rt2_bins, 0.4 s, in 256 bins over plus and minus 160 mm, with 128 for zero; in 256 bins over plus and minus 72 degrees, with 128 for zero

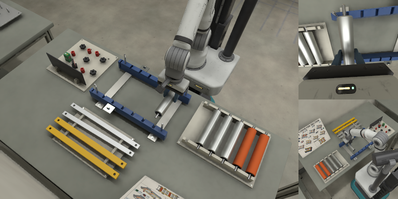R 436 73 974, 0 1 -100, 2 -100 -1, 37. Base. Camera 910 269 1722, -46 -29 -84, -56 83 2

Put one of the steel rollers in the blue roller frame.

0 129 124 78 128 128 128 191 128 128 128
